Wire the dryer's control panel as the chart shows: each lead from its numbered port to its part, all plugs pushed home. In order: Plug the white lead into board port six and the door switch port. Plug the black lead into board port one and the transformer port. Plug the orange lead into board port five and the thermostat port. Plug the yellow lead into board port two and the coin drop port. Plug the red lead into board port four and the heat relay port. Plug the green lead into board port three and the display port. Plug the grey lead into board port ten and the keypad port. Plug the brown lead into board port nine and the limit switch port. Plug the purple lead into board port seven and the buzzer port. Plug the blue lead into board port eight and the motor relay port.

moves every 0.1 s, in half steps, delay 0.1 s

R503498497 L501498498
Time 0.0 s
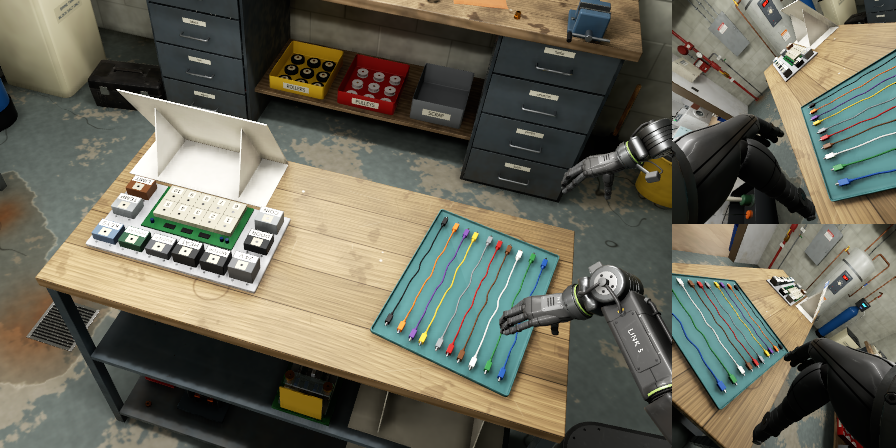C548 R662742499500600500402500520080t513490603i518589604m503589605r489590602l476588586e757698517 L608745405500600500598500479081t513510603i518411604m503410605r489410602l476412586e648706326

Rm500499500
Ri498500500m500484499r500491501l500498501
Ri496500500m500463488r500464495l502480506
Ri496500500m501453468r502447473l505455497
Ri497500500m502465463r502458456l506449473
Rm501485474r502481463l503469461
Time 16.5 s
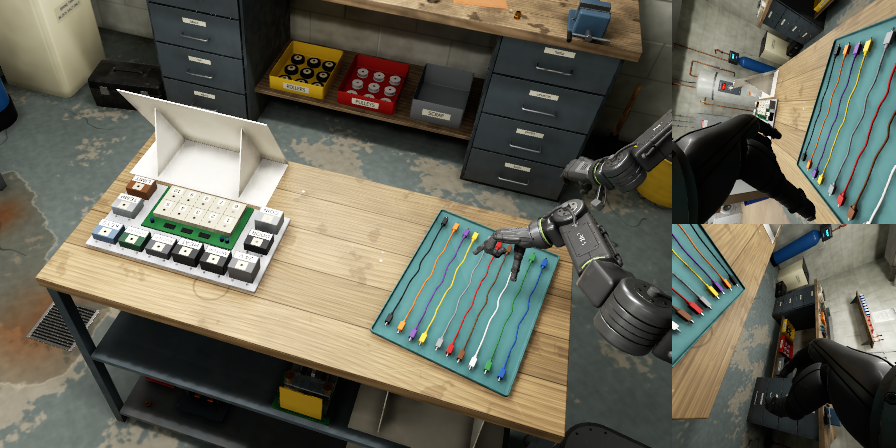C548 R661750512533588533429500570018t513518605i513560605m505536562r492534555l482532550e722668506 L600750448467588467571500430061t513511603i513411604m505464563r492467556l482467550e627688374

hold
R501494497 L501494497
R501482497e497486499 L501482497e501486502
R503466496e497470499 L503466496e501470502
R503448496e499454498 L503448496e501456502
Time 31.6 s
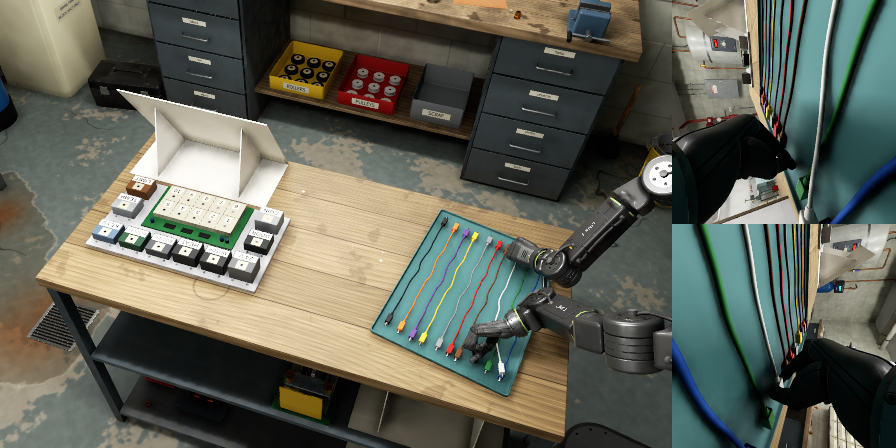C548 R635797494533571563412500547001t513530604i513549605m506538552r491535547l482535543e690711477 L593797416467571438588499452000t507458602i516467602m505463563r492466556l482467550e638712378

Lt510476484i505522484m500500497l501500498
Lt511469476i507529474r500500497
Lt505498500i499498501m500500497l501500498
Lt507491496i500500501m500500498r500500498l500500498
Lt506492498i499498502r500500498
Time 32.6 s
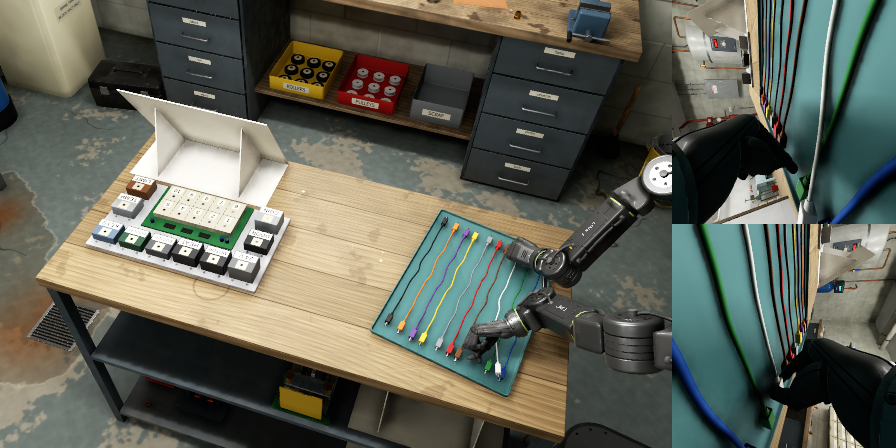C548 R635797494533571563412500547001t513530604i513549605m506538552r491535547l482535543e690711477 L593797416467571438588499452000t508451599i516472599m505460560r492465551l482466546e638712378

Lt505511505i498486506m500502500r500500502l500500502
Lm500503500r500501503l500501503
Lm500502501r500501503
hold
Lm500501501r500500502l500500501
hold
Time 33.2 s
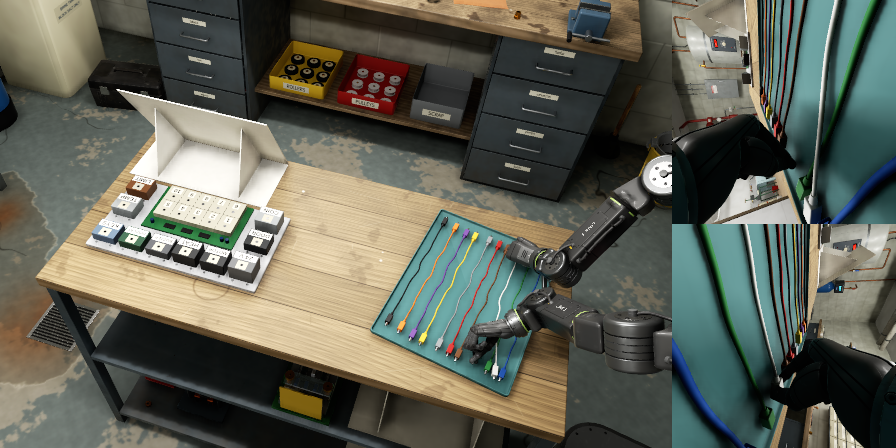C548 R635797494533571563412500547001t513530604i513549605m506538552r491535547l482535543e690711477 L593797416467571438588499452000t507458603i516466602m505463562r492466555l482467549e638712378

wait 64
L501492497502500499500t506505502i499492503
L500484496505500497500t506511503i498486504
L499468494511500494500t506520503i497478504
L497456490518500491500t506523501i498477501
L497448486526500486500i498481500
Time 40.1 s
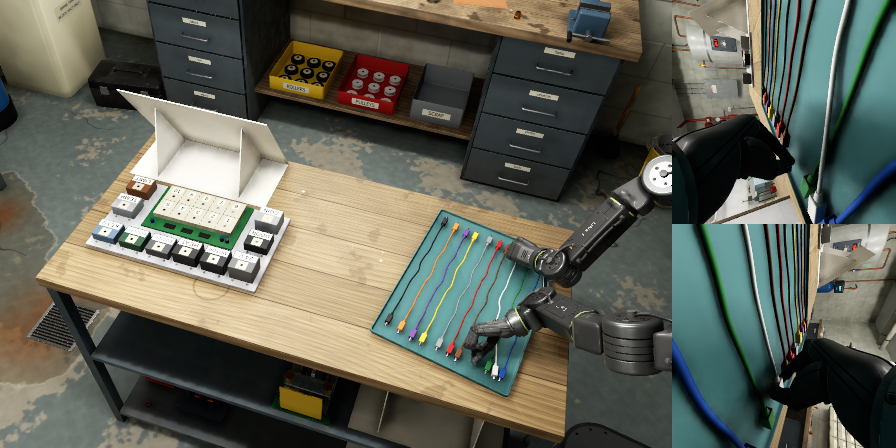C548 R635797494533571563412500547001t513530604i513549605m506538552r491535547l482535543e690711477 L593796416467573440588499452000t509467605i514456606m505464562r492466555l482467550e636711376

L496448480534498482500
L496452475537498480500e454448414
L496458471539498479500e463454409
L497464470541500478500e472460409
L496470468541500478500
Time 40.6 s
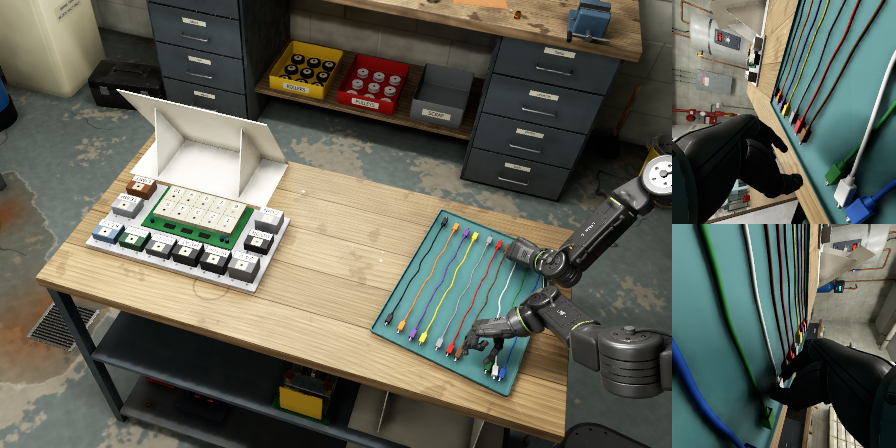C548 R635797494533570563412500547001t513530604i513549605m506538552r491535547l482535543e690711477 L592787413476587456588500452021t513484604i512437606m505464562r492466555l482467550e627701361

L497474465541500478500
L496474463541500478500
L496474463541500478500
L496476463541500478500
L496476466540500477500
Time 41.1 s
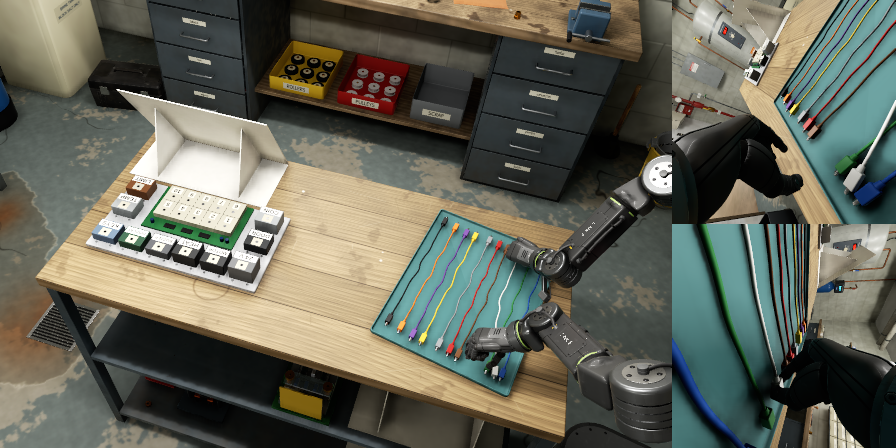C548 R635797494533570563412500547001t513530604i513549605m506538552r491535547l482535543e690711477 L592782407490598482588500452021t513484604i512437606m505464562r492466555l482467550e624695341

L495478466540498477500
L495478466541500478500
L497480465541500478500e516486432
L497480465541500478500e517486439
L500480466541500478500e516486446
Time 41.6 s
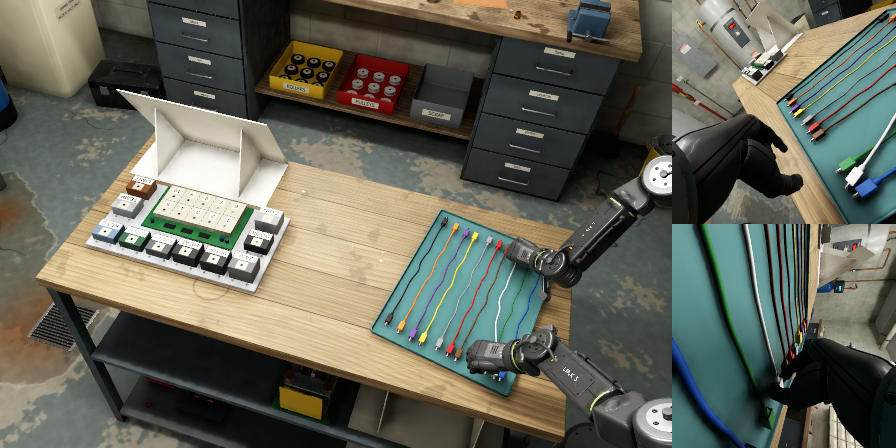C548 R635797494533570563412500547001t513530604i513549605m506538552r491535547l482535543e690711477 L591778401505599509588500452021t513484604i512437606m505464562r492466555l482467550e627693325

L498480467541500478500e516486453
L497480465541500478500e513482461
L498480467541498478500e509478470
L498482467541498478500
L498482467541498478500
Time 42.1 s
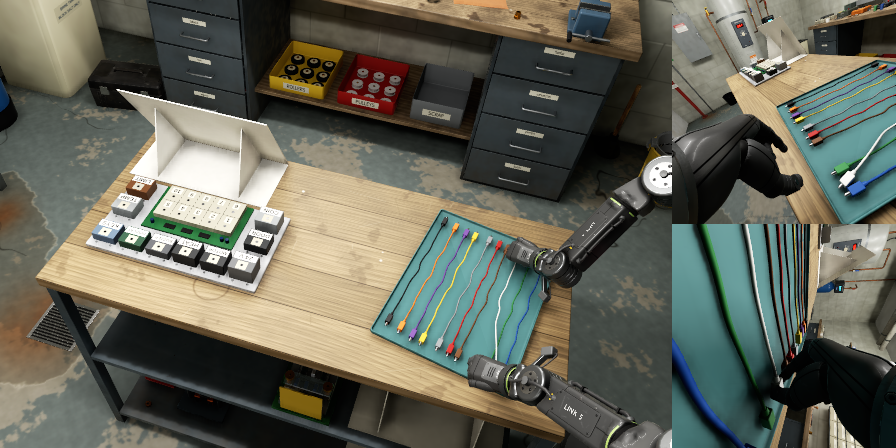C548 R635797494533570563412500547001t513530604i513549605m506538552r491535547l482535543e690711477 L591774395520591536588500452021t513484604i512437606m505464562r492466555l482467550e630689315

L498480467539500479500
L497482470534500484500
L499484473528500485500e499494498
L501490481521500489500e503506496
L502492487516500492500e502508499
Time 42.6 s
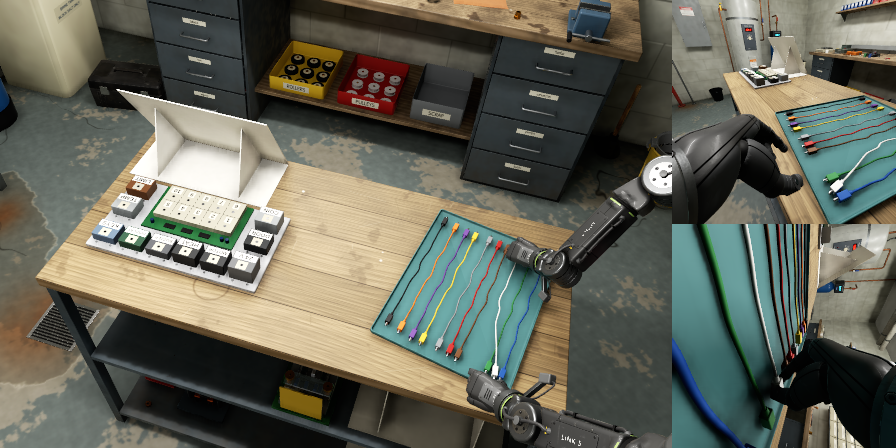C548 R635797494533570563412500547001t513530604i513549605m506538552r491535547l482535543e690711477 L590771390531576557588500452021t513484604i512437606m505464562r492466555l482467550e630685314

Le501506502
hold
hold
L503498501
hold
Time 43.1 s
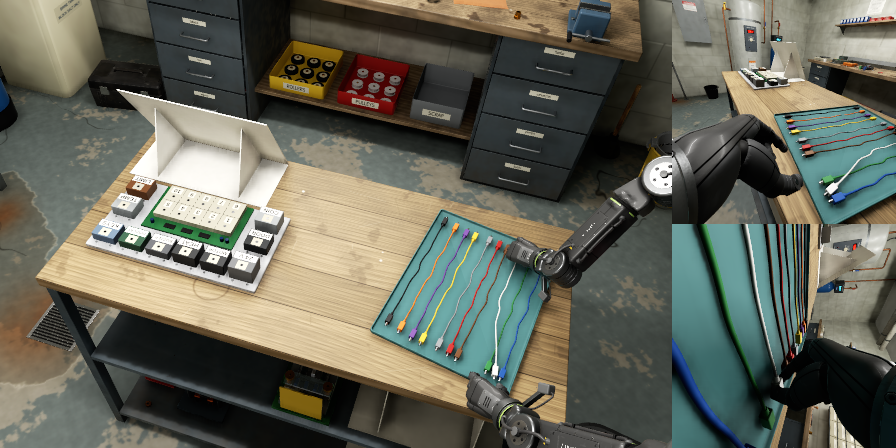C548 R635797494533570563412500547001t513530604i513549605m506538552r491535547l482535543e690711477 L590770388533571562588500452021t513484604i512437606m505464562r492466555l482467550e630686313

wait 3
L504498503
hold
hold
R504492500498500501500t503517493i503484493r500501499 L504498503
R502486499495500503500t502514495i502486495
R502470499489500506500t502512496i502488496
R498456496484500508500t502510496i502490496
R497440490475500513500t502509497i502490496
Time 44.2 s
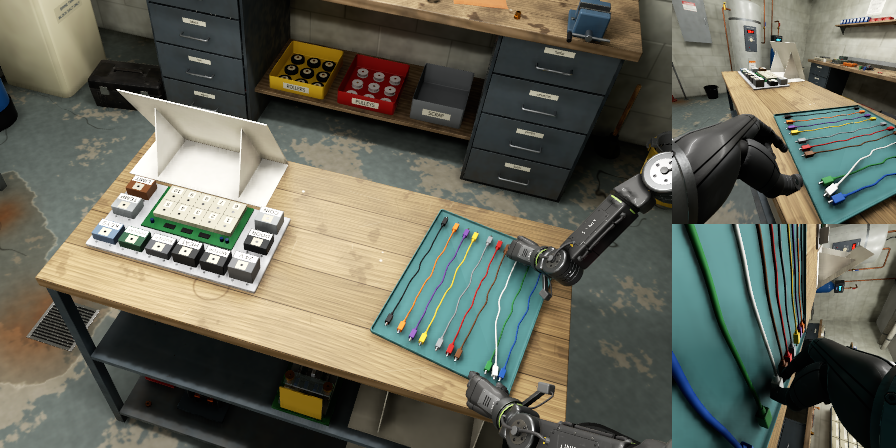C548 R635796493532572561412500547001t513530604i513549606m506538552r491536547l482535543e691709479 L590770388533571562588500452021t513484604i512437606m505464562r492466555l482467550e630686313

R493432483468500517500t502511497i502489496
R490430478461500521500t501512496i502488496
R489432474458500523500t501514495i502487495
R489436474456500524500t501515495i502486495e533454557
R488440473456500524500i502484494
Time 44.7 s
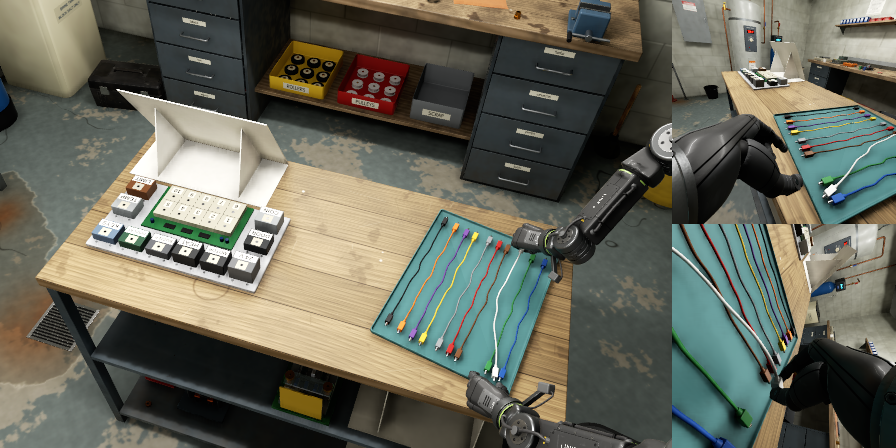C548 R633784490523587545412499547001t513530604i514549606m506538552r491536547l482535543e696699492 L590770389533571562588500452021t513484604i512437606m505464562r492466555l482467550e630686313

R488440473456500524500t502516494
R488440473455500522500t502515494
R488442473455500522500
R488442473456500524500
R487444466456500524500
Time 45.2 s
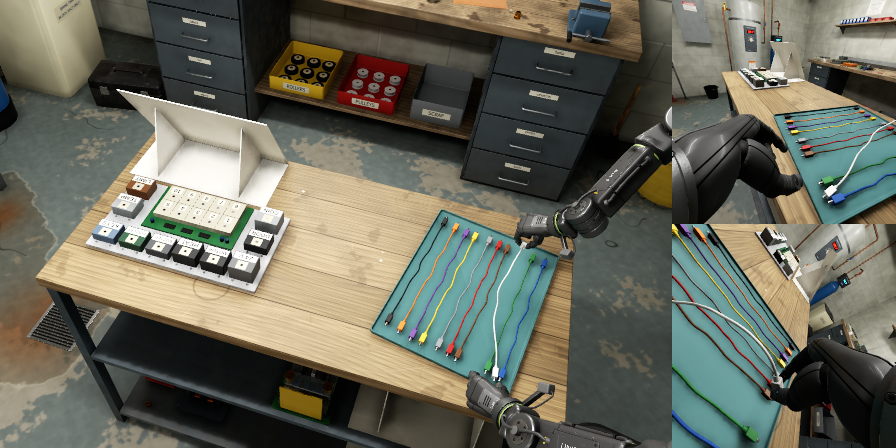C548 R630773483508598517412500547001t513530604i513549606m506538552r491536547l482535543e703693501 L590770389533571562588500452021t513484604i512437606m505464562r492466555l482467550e630686313

R485446460458500523500e530488522
R483448452458500523500e523490517
R482448441458500523500e517496511
R481450435459500522500e512502505
R480454429461500521500t501512496i502487495e504508500
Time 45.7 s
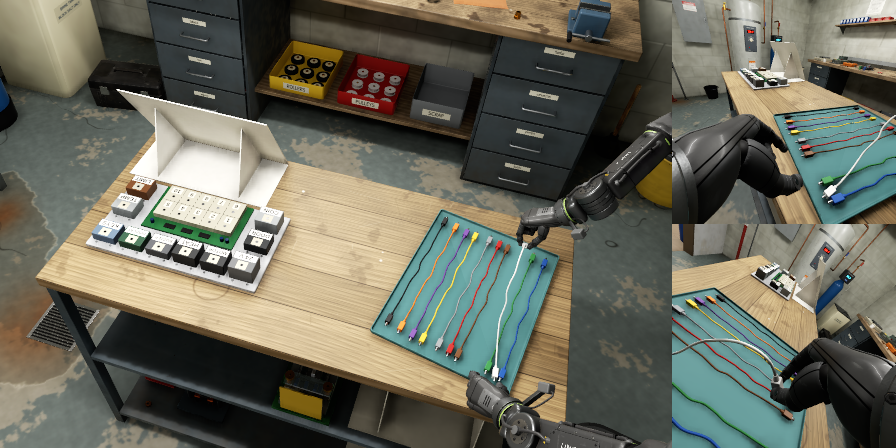C548 R626763474493599488412499547001t513530604i513549606m506538552r491536547l482535543e709690506 L590770389533571562588500452021t513484604i512437606m505464562r492466555l482467550e630686313

R481458426463500520500t502514495i503485494
R480458424463500520500
R477456424463500520500t501512496i502487495
R476456425465500519500t502514495i502486494
R477458424466500518500t502515495i502485494
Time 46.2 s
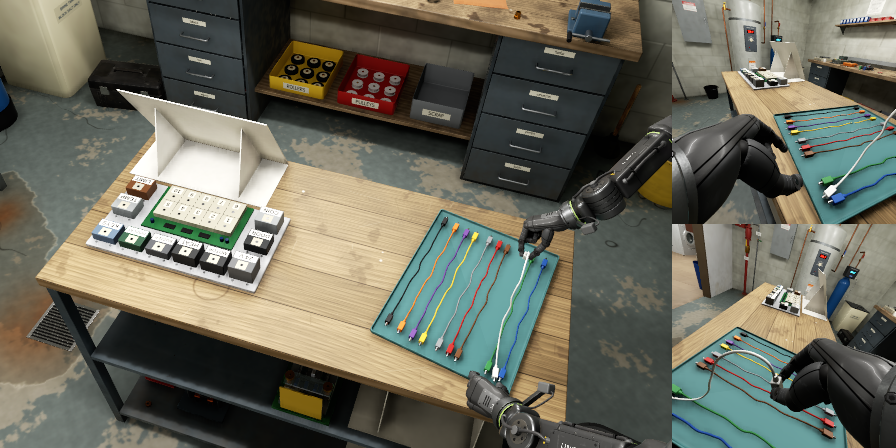C548 R621754459480591464412500547001t513530604i514549606m506538552r491536547l482535543e710693506 L590770389533571562588500452021t513484604i512437606m505464562r492466555l482467550e630686313

R479462423468500517500e486526482
R481464422470500516500e482526480
R482468424472500515500e481528476
R486472431475500513500t502513496i501487495
R489478440481500510500t502508498i500492497
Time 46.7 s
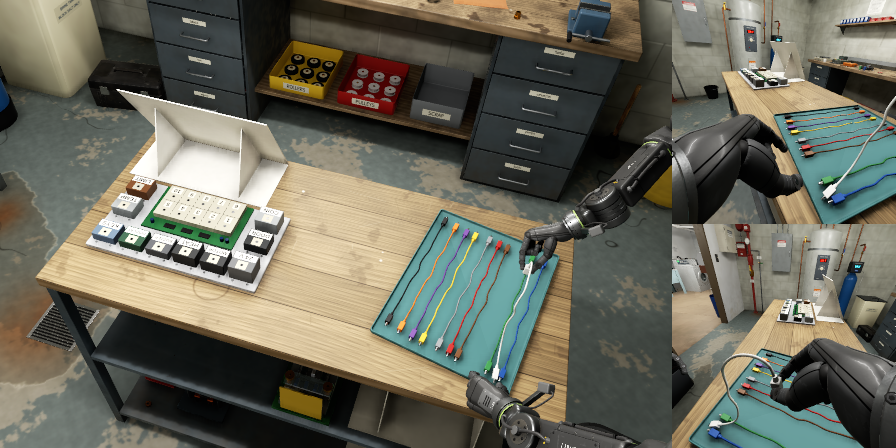C548 R616746443471578445412500547001t513530604i515549605m506538552r491536547l482535543e707698502 L590770389533571562588500452021t513484604i512437606m505464562r492466555l482467550e630686313

R493482456486500508500t502507498i500493498m500500501r500500501
R496488471491500505500m500499502l500500501
R498492483
Rt501507498r500500501
hold
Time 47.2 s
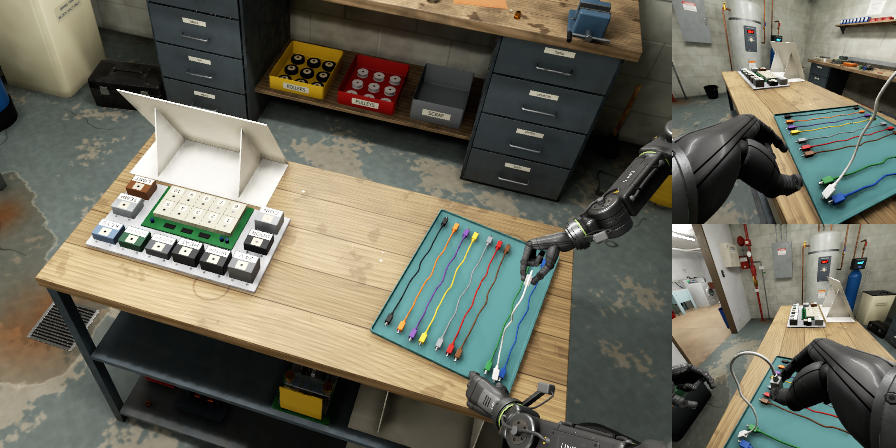C548 R613742434467571438412500547001t514529605i513550606m506537554r491536548l481535543e705702499 L590770388533571562588500452021t513484604i512437606m505464562r492466555l482467550e630686313

hold
hold
hold
hold
R505500502
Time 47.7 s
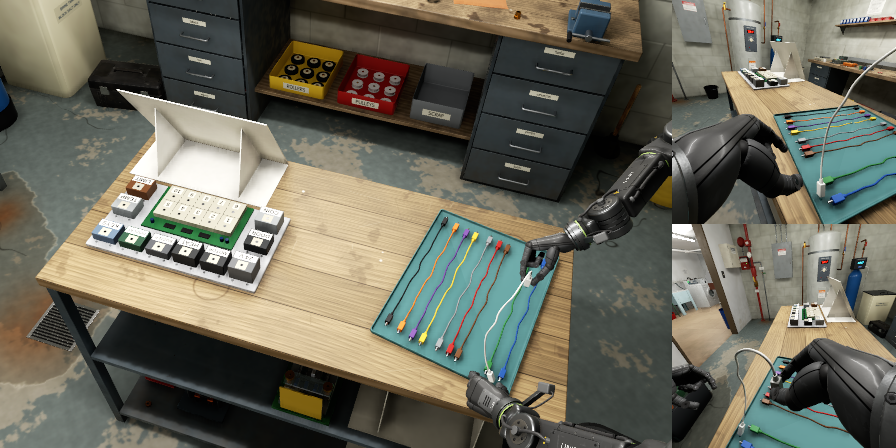C548 R613742433467571438412500547001t514529605i513549606m506537554r491536548l481535544e705702499 L590770389533571562588500452021t513484604i512437606m505464562r492466555l482467550e630686313

hold
hold
R504498503
R504498503
hold
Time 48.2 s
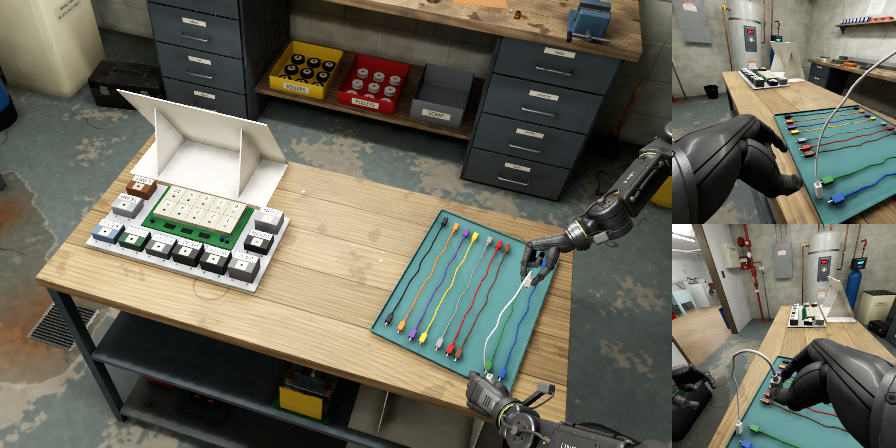C548 R613743433467571438412500547001t514529605i513549606m506537554r491536548l481535544e705702499 L590770389533571562588500452021t513484604i512437606m505464562r492466555l482467550e630686313

Rt500507498m500500501l501499501
hold
R503496501
R503490501
R501482502
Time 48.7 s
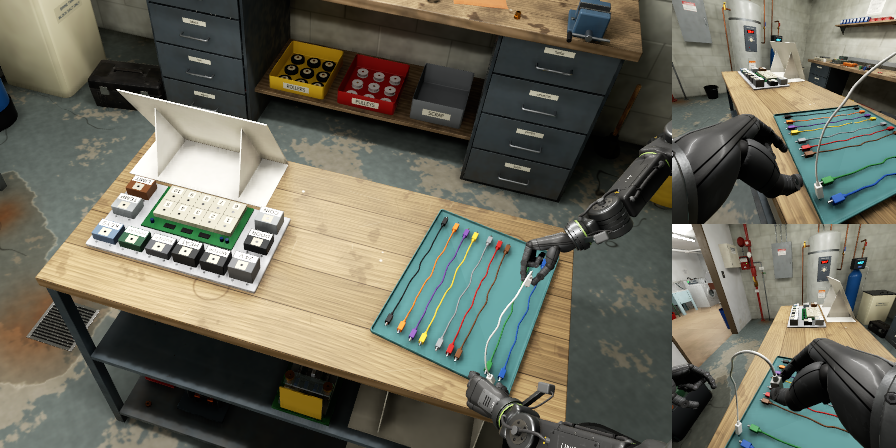C548 R613742434467571438412500547001t513529605i513550606m506537555r491536548l482534544e705702499 L590770389533571562588500452021t513484604i512437606m505464562r492466555l482467550e630686313

R499472503
R497460504
R497450504e490468507
R497444504498500501500e490464507
R496442502e490462507
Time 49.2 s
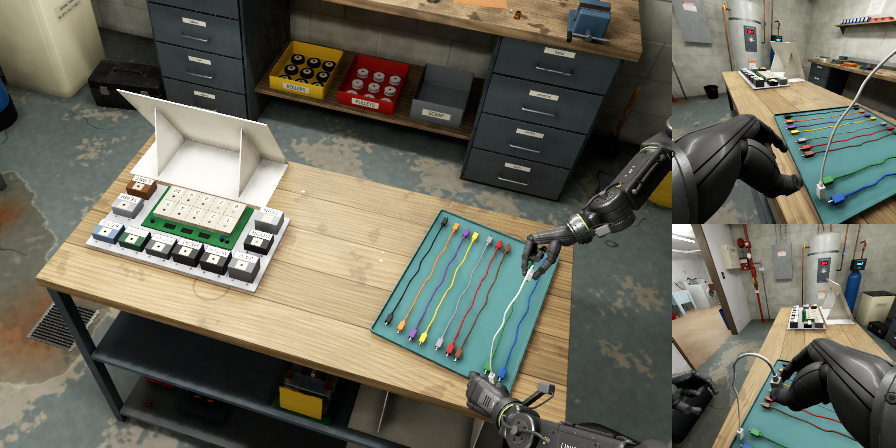C548 R613737434467571438412500547001t513529605i513550606m506537555r491536548l482534544e704699500 L590770389533571562588500452021t513484604i512437606m505464562r492466555l482467550e630686313

R496440502e492462506
R496440502e492464506
R499446503e494468506
R499454503e496472505
R500466504e496478502
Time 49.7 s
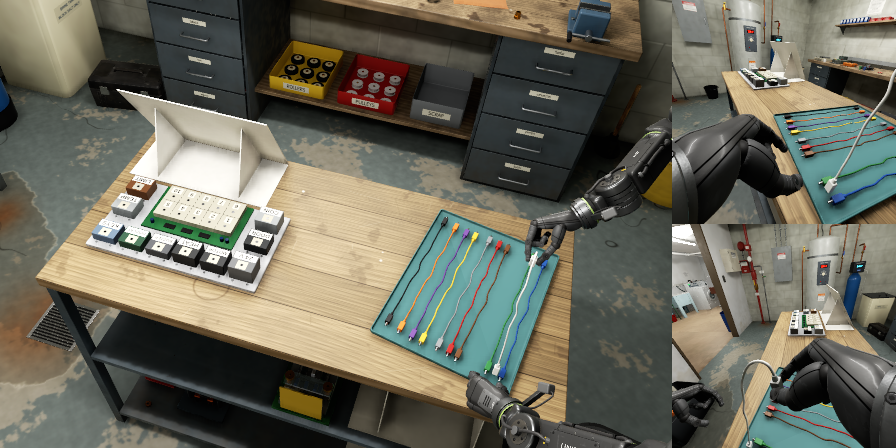C548 R611726434467571438412500547001t513529605i513550606m506537555r491536548l482534544e703692501 L590770389533571562588500452021t513484604i512437606m505464562r492466555l482467550e630686313

R502478504e496486502
R504486503e498492501
R503492501e498498501
Re500498500
hold
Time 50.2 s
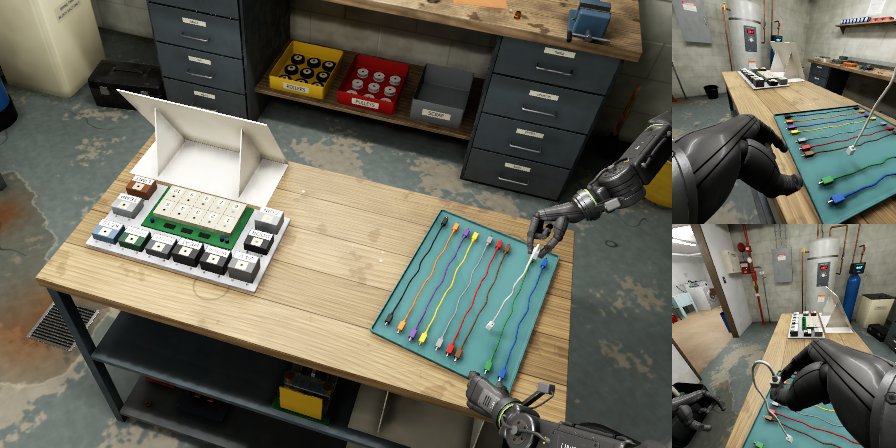C548 R611721435467571438412500547001t513529605i513550606m506537555r491536548l482534544e703689502 L590770389533571562588500452021t513484604i512437606m505464562r492466555l482467550e630686313

hold
hold
hold
hold
hold
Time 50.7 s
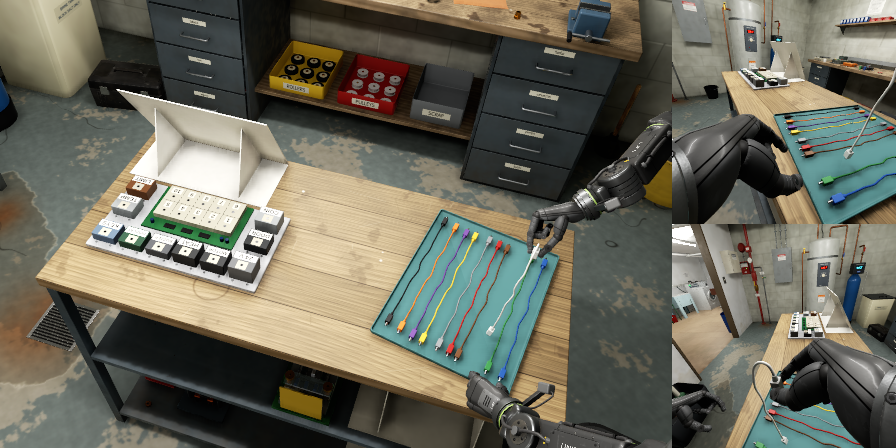C548 R611721435467571438412500547001t513529605i513550606m506537555r491536548l482534544e703689502 L590770389533571562588500452021t513484604i512437606m505464562r492466555l482467550e630686313

hold
hold
hold
hold
hold
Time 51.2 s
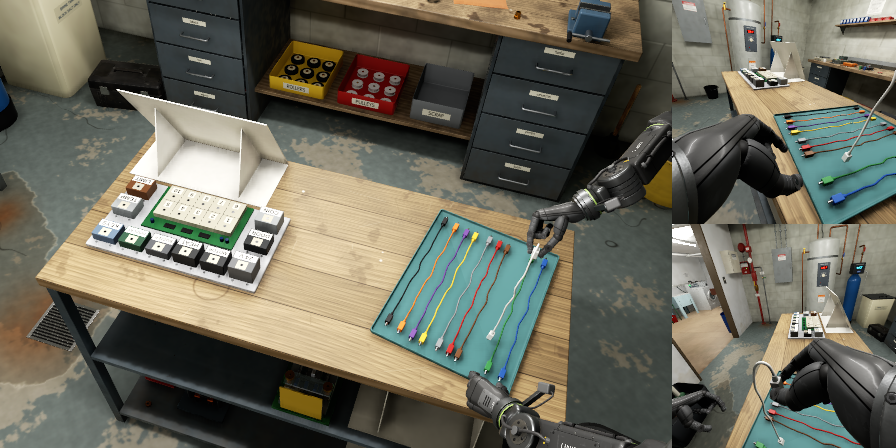C548 R611721435467571438412500547001t513529605i513550606m506537555r491536548l482534544e703689502 L590770389533571562588500452021t513484604i512437606m505464562r492466555l482467550e630686313

hold
hold
hold
Rt499506498i501492497
hold
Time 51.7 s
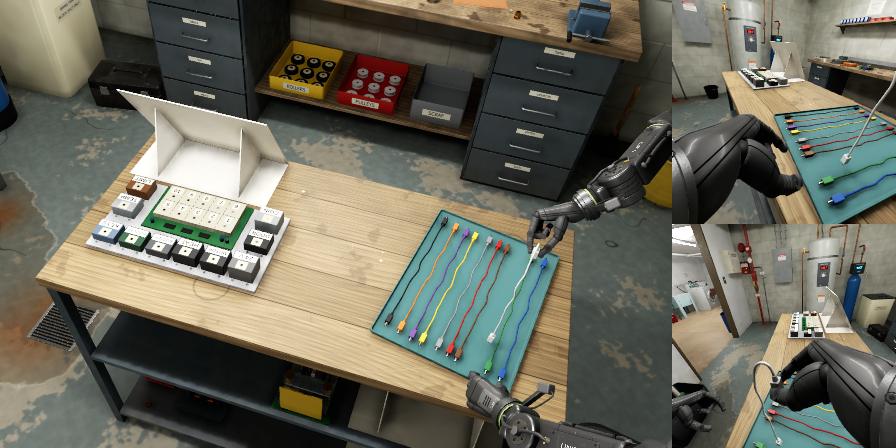C548 R611721435467571438412500547001t513529605i513550606m506537555r491536548l482534544e703689502 L590770389533571562588500452021t513484604i512437606m505464562r492466555l482467550e630686313

hold
hold
Rt502508498
hold
hold
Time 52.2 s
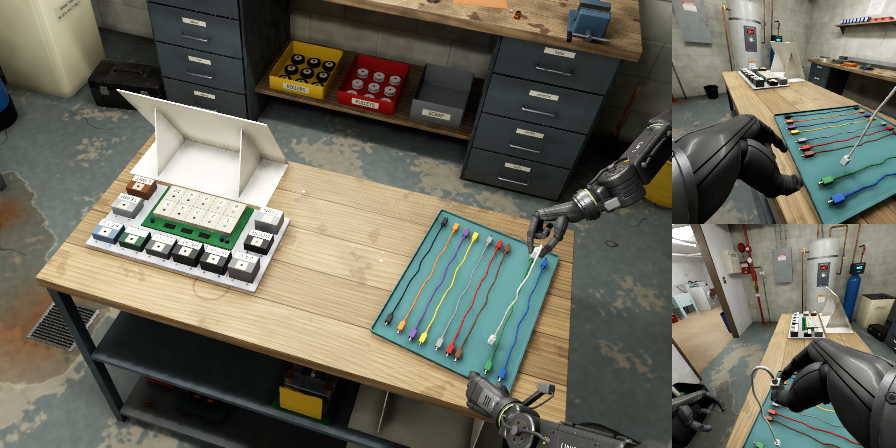C548 R611721435467571438412500547002t511528605i513549605m506537555r491536548l482534544e703689502 L590770389533571562588500452021t513484604i512437606m505464562r492466555l482467550e630686313

hold
hold
hold
hold
hold
hold
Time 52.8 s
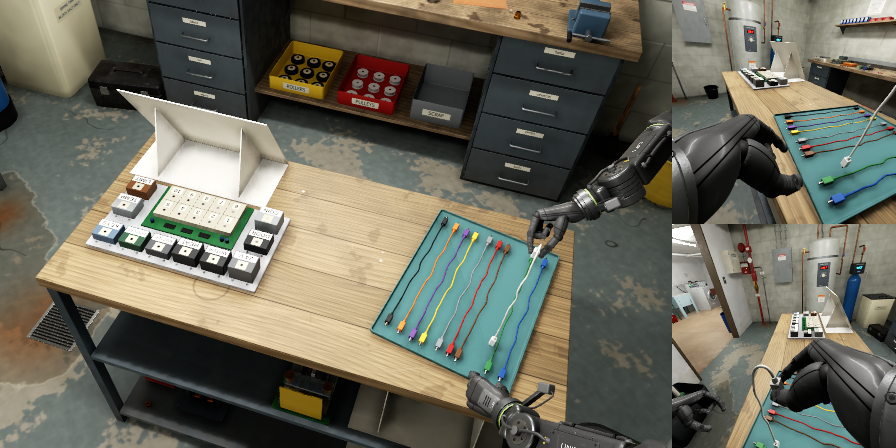C548 R611721435467571438412500547002t512529605i513549605m506537555r491536548l482534544e703689502 L590770389533571562588500452021t513484604i512437606m505464562r492466555l482467550e630686313

hold
hold
hold
hold
hold
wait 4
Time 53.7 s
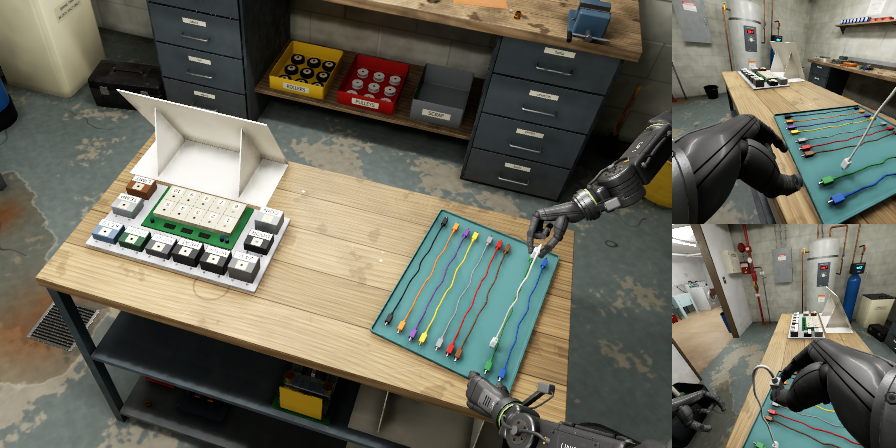C548 R611721435467571438412500547002t512529605i513549605m506537555r491536548l482534544e703689502 L590770389533571562588500452021t513484604i512437606m505464562r492466555l482467550e630686313

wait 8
Rt503508498i501494498
Lt499499500i500503499
L504500503t500498500i501505499
L506502508t500491499i501511498m500500499r500500499l500500499
L508508516498500501500t500498500i500501500m500500501r499500500l500500501
L513512525497498504500t500493499i500506499m500499500r500500499l501500500
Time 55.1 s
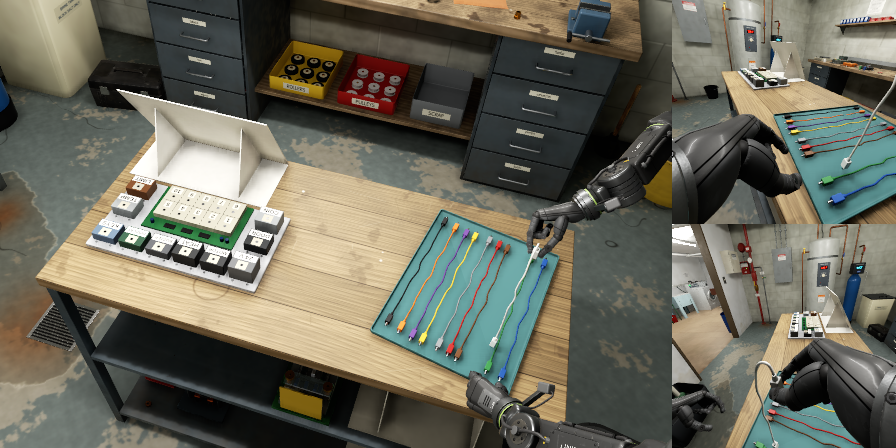C548 R611721435467571438412500547001t514529605i513549605m506537555r491536548l482534544e703689502 L590770389533571562588500452015t513481604i513443605m505464562r492466555l482467549e630686313

Rt500507498i501493498 L519520535496498505500t500502501i500496501m500500501r500500501l500500501
L522526545496498505500i500497501
L524530553497498506500
L525530559495496507500t500502500
L526530561495496507500
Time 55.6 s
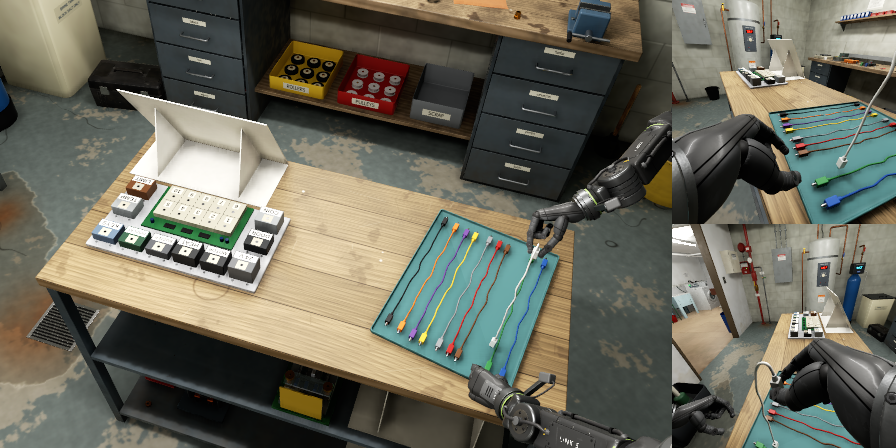C548 R611721435467571438412500547001t513529605i513549605m506537555r491536548l482534544e703689502 L593774396531573561588501453015t513480605i513441606m505464563r492466556l482467550e631692315

L528530560495496507500
L528532560495496507500
L527534558495496507500
L527536558497496506500
L526534557497496506500
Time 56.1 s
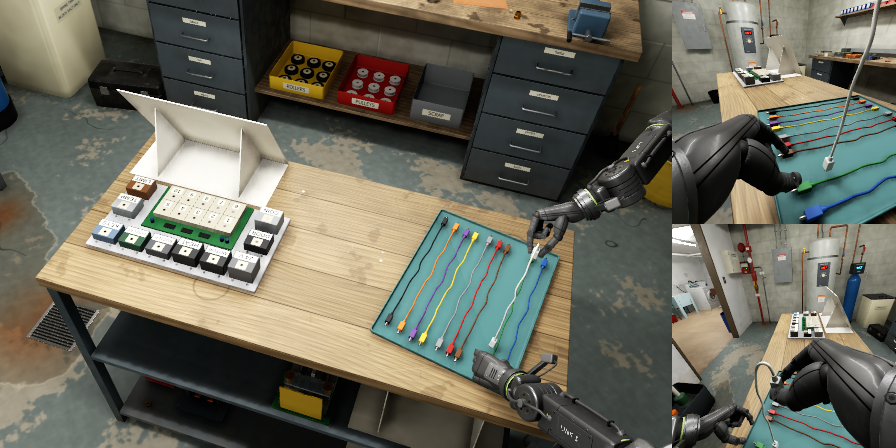C548 R611721435467571438412500547001t513529605i513549605m506537555r491536548l482534544e703689502 L597781408526577558589504455016t513481604i513441606m505464563r492466556l482467550e636708317

L526534557
L527532554497496504500
L526530549
L525526543499498503500
L521520534
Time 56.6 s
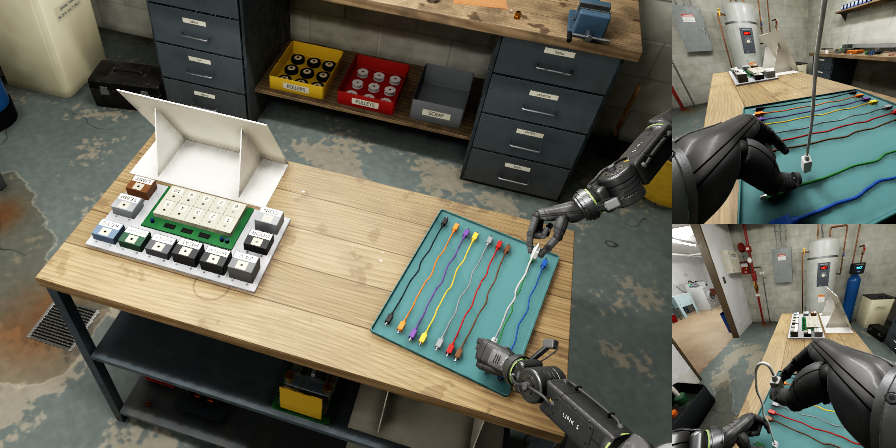C548 R611721435467571438412500547001t513529605i513549605m506537555r491536548l482534544e703689502 L602788419523578557590505456016t513481604i513441606m505464563r492466556l482467550e642721324

L515512524
L508506514
L506502508
Rt499507498i501492498
hold
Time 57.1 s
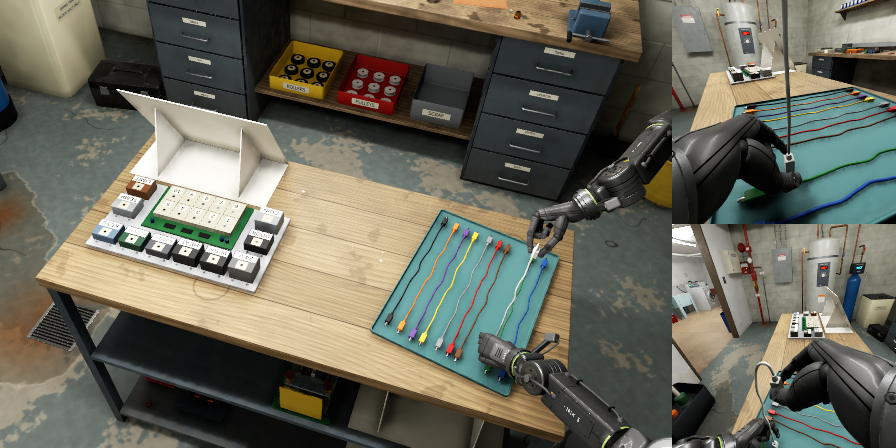C548 R611721435467571438412500547001t513529605i513549605m506537555r491536548l482534544e703689502 L604791424523579557590506457016t513481604i513441606m505464563r492466556l482467550e645726328

hold
hold
hold
hold
L502498499
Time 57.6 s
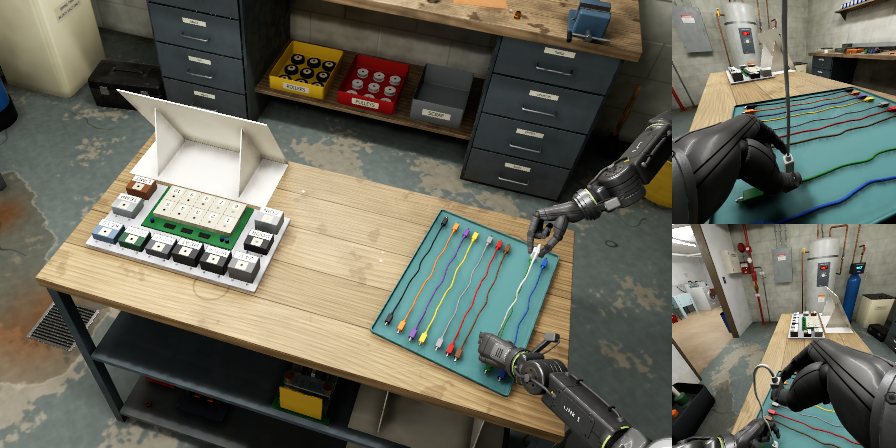C548 R611721435467571438412500547001t512529605i513549606m506537555r491536548l482534544e703689502 L605791424523579557590506457016t513481604i513441606m505464563r492466556l482467550e645726328

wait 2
L502502499t500496500i499504500
L502504499t500494500i500506500
Li500506500
Rt502507498 Lt500495500i501506500
Lt500496500i500506500
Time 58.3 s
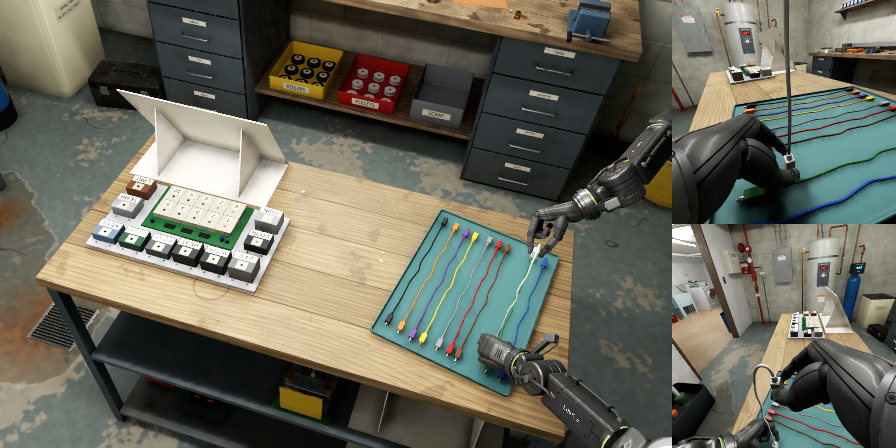C548 R611721435467571438412500547001t512529605i513549606m506537555r491536548l482534544e703689502 L604792424523579557590506457008t513476604i513447606m505464563r492466556l482467550e645726328

Lt500496500i500506500
Lt500496500i501507500
Lt500497499i501504498
Lt501492497i502509496m500500498r500500498l500500499
Lt501486495i502514494m500500497l501500498
